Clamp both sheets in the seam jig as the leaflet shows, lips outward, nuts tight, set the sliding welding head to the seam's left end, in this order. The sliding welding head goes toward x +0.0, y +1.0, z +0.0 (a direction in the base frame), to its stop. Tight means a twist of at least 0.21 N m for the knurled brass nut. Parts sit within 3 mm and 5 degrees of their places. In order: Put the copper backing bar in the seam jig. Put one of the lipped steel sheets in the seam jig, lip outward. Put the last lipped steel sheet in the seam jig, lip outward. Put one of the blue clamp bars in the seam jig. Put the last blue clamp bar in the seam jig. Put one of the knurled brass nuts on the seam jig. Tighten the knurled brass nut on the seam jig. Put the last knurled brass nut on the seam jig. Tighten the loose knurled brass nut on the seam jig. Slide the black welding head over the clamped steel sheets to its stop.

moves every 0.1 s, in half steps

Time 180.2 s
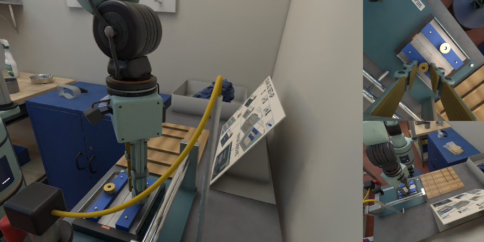C526 R478591341500600505454495589034e407415368

R500500500500454500500
hold
hold
R500500500500500500500
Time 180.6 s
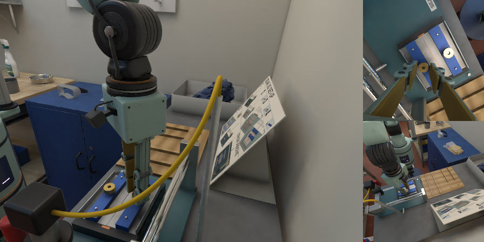C526 R478591341499600505442495582034e407415368

hold
hold
R500500500500502500466
hold
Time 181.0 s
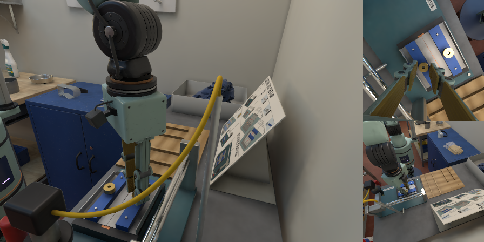C526 R478591341499600505443495582034e407415368

hold
hold
hold
hold
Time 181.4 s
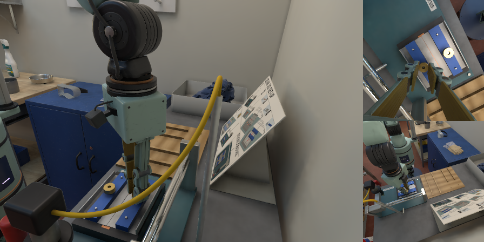C526 R478591341499600505443495582025e407415368

R500500500500504500500
R500500500500532500500
R500500500500562500500
R500500500500576500500
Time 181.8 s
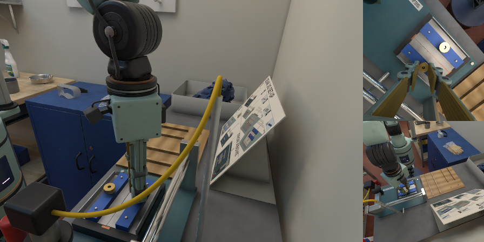C526 R478591341501600505471495596025e407415368

R500500500500578500500
R500500500500578500500
R500500500500578500500
R500500500500578500500
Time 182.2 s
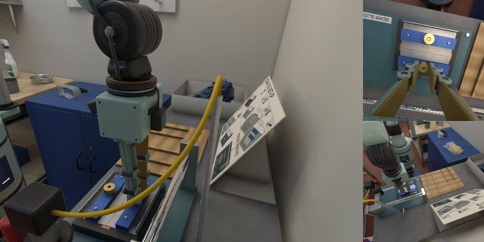C526 R477591342504600504530495595025e408415368

R500500500500578500500
R499500501500578500500
R499500501500580500500
R499500501500578500500
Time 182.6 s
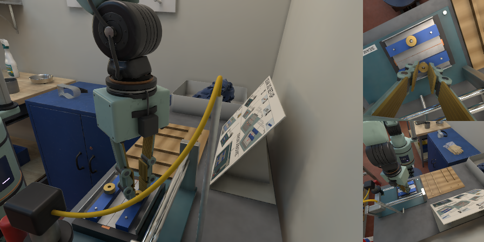C526 R477591342505600501578495562025e407415368

R500500500500578500500
R501500501500578500500
R501500501500578500500
R501500501500578500500
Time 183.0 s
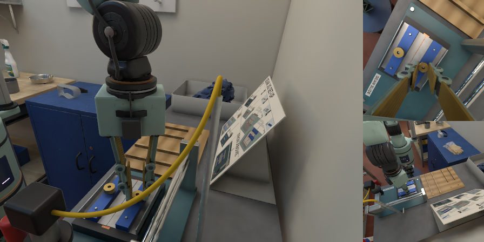C526 R478591343505600498600495507025e408415368

R501500501500578500500
R501498501500578500500
R501498501500578500500
R501500501500578500500
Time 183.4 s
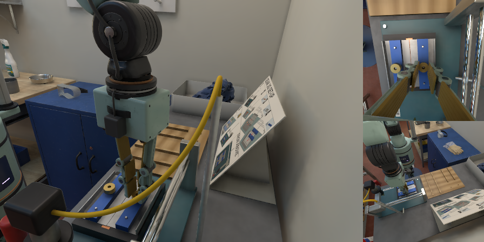C526 R479591344503600495586495450025e408415368

R501500501500578500500
R501500501500578500500
R501500501500578500500
R501498501501578499500
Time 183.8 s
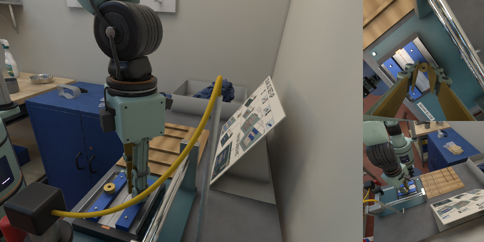C526 R480591344500600494544495411025e408415368

R501498501501574499500
R501498501500548500500
hold
R500498500500506500500
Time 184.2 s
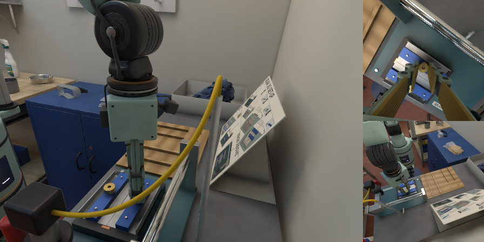C526 R480591343498600495519495402025e408415368

hold
R500498500500504500520
R500498500500502500500
hold
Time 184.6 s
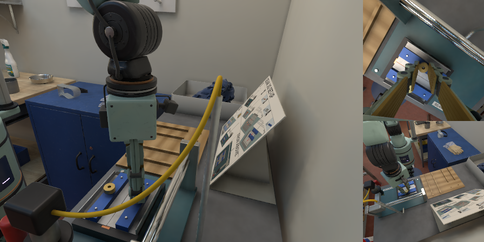C526 R480591343499600495518495402030e408415368

hold
hold
hold
R500498500
R500488500
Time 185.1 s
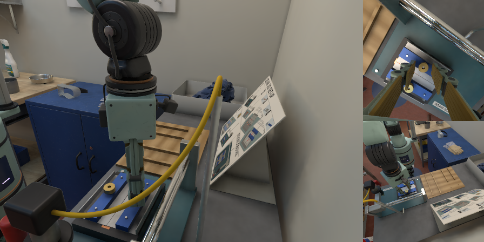C526 R480590343499600495518495402045e407415368

R500472500500498500500
R500444500500480500500
R499420501500458500500
R499406501500438500500
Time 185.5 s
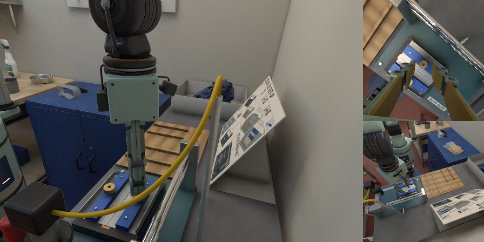C526 R480579344500600494533495406045e400409370

R499406501501426501500
R492416497500424503500
R483426491500424503500
R468440487501422501500
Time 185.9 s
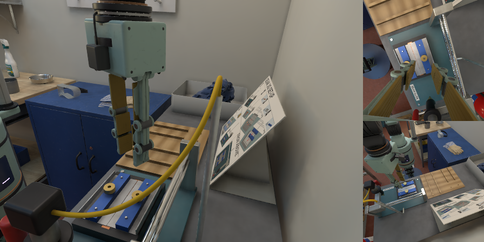C526 R477560343503600495578494438045e389402374

R453452481501422501500
R442468479500426503500
R438482474500428503500
R438494474500428503500
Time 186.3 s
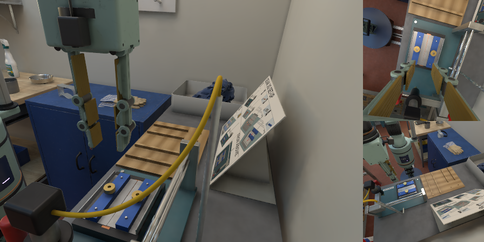C526 R464553339506600497599494490045e377397374

R436498476500428503500
R438502477499428501500
R436502473497430503500
R436500473499432504500
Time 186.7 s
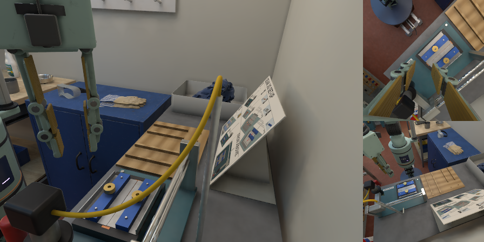C526 R450553333507600500590493543045e368394374

R438500469499430504500
R438500463499430501500
R449498452499432501500
R466496435499436504500
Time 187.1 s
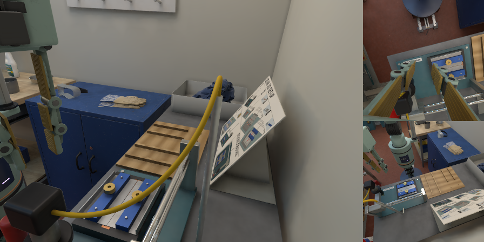C526 R437553324507600504556493583045e361392372

R486498421499444504500
R509504412497462503500
R523512421497478503500
R521520448
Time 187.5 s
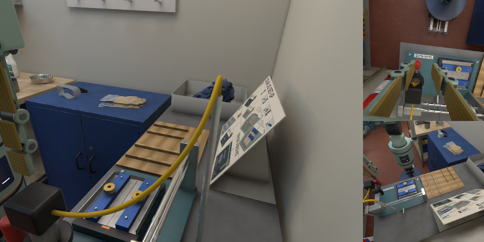C526 R437553306504600506528493596045e365395363

R513520473
hold
R503504497
hold
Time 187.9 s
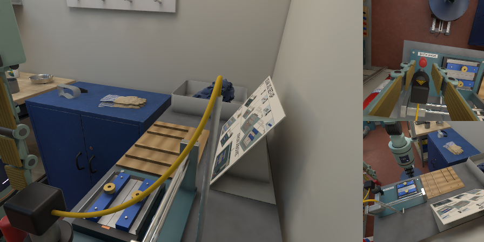C526 R439556302503600505527494596045e368397360

hold
R500512500
R499528499
R499546496
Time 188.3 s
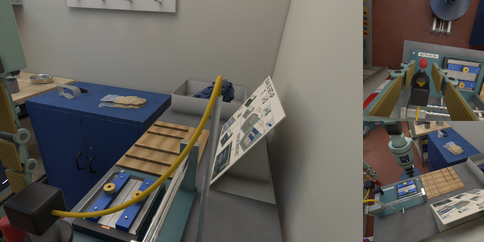C526 R439559302503600505527495596045e369398359

R496556496
R496550499
R497532500
R499512501
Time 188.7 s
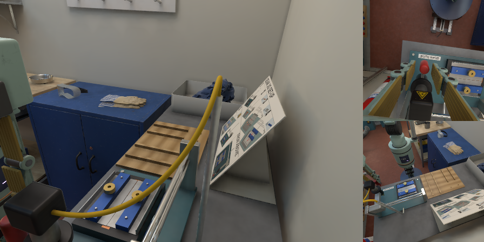C526 R438569302503600505527495596045e374401355

hold
hold
hold
R500500500500500500460
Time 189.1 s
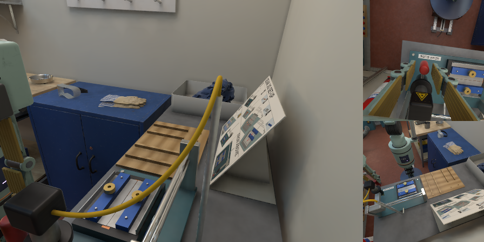C526 R438569302503600504527495596045e374401355

R500500500500500500460
R500500500500500500460
R500500500500500500469
hold
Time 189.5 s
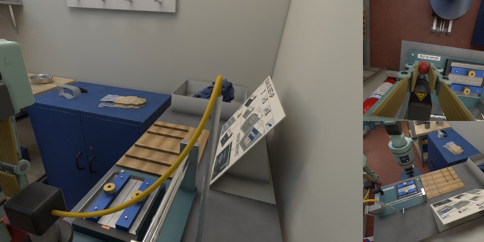C526 R438569302503600505527495596025e374401355

hold
R500500500
R501500507
R507502524
R511502548
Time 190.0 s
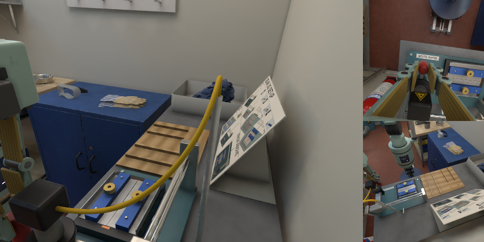C526 R439569305504600505527495596025e374400356

R517502568
R522500579
R525498585
R527498586
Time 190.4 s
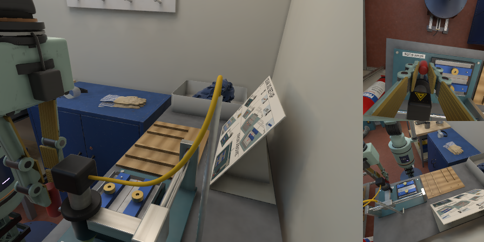C526 R444569321503600503528496596024e375399364

R525500588
R522502591
R521504592
R522504591
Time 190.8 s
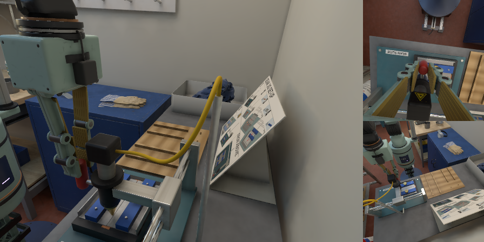C526 R449569339504600503528496596024e377397373

R522504591
R522502591
R521502586
R521502578
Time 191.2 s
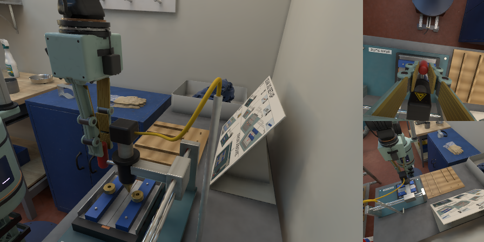C526 R454569357504600503528496596024e379397381

R517502565
R513500547
R508500531
R506502523
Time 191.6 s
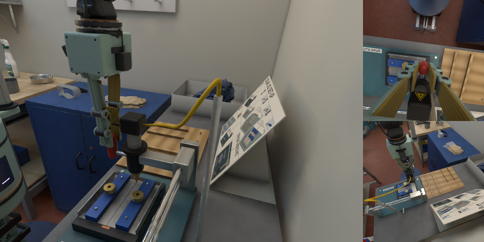C526 R457569366503600503528496596024e380397385

R504502518
R504502516
R504502513
R503502511
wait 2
R503502511503498500535
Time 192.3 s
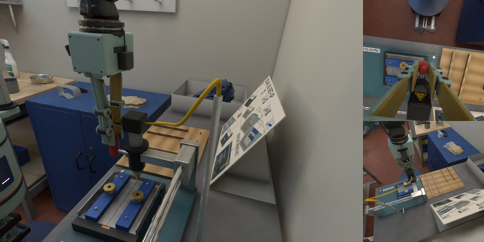C526 R457569367503600503528496596024e381397386

hold
R503502511
hold
hold
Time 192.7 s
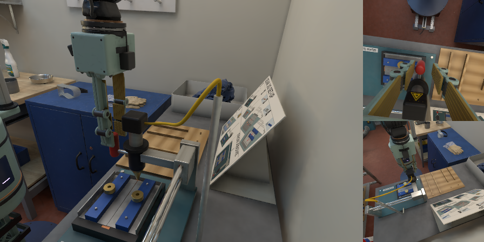C526 R458569369503600503527496596055e381397387

hold
R499494499
R497486497
R493470499
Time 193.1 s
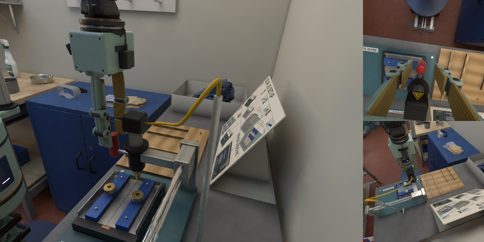C526 R457568368503600504527495596060e380397386

R489454500
R477436503
R463422508
R450424513
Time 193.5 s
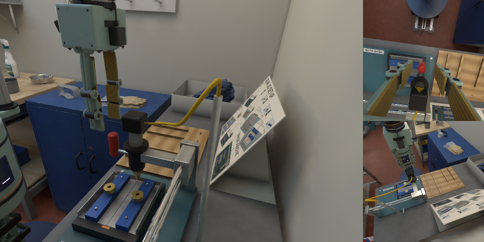C526 R453555369504600504527495596060e367392389

R448440515
R456462513
R472476508
R486488503
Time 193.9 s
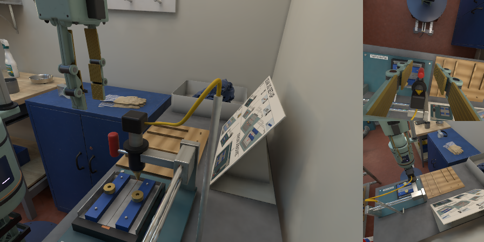C526 R443545372505600504527495596060e352388392

hold
hold
hold
R500500500
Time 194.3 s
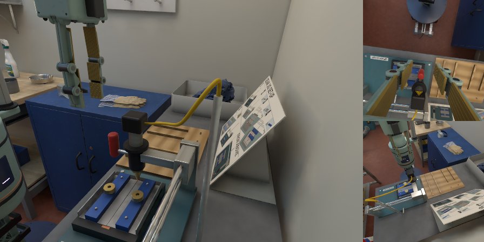C526 R443544372503600504527495596060e352388392

hold
hold
hold
hold
